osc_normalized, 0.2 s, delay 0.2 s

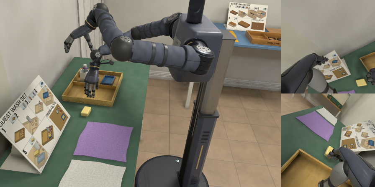R 535 -188 83, -1 0 -100, 24 97 -1, 80, tips 15 0 125, 21 94 126, 4 97 125, -13 98 122, -27 95 107. L 588 -33 432, 0 0 -100, -100 0 0, 96, tips 15 12 123, 21 -106 124, 4 -106 125, -13 -107 122, -28 -104 102. Base. Camera 432 1194 975, -11 -83 -54, -99 9 6

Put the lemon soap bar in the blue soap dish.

[0.083, 0.243, -0.044, -0.003, 0.009, -0.008, -0.79, 0.000, 0.000, 0.000, 0.000, 0.000, 0.000, 0.000, 0.000, 0.000, 0.000, 0.000, 0.000, 0.000, 0.000, 0.000, 0.000, 0.000, 0.000, 0.000, 0.000, 0.000, -1.00, 0.000, 0.000, 0.000, 0.000, 0.000, 0.000, 0.000, 0.000, 0.000, 0.000, 0.000, 0.000, 0.000, 0.000, 0.000, 0.000, 0.000, 0.000]
